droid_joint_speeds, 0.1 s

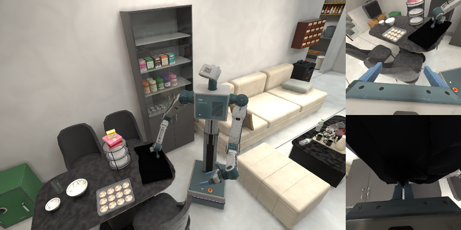R joints -20 36 94 6 -107 -36, 215 -577 825, -50 -49 -72, 65 -76 7, 5. L joints 35 -5 78 54 -102 -90, 665 27 1100, 1 -83 -56, -94 19 -29, 110. Torso joints 915. Camera 1448 114 2162, -79 -28 -55, -28 96 -8

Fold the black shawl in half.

[-0.01, 0.01, 0.00, 0.01, 0.01, 0.00, 1.00, 0.00, -0.01, 0.01, -0.01, 0.00, 0.01, 0.00, 0.000]
